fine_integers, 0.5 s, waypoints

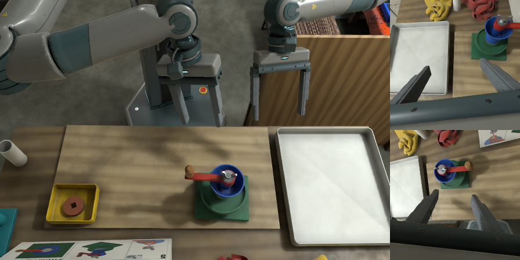R 590 -98 302, 36 10 -93, -54 -79 -30, 75. L 600 121 234, 58 -12 -81, -20 -98 0, 116. Base. Camera 953 -262 958, -45 19 -87, 34 94 2
58958,-9759,30240,-27456,9036,-4574,7482,59951,12139,23419,29113,-2945,9564,11562,0,0,0

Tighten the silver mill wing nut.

done
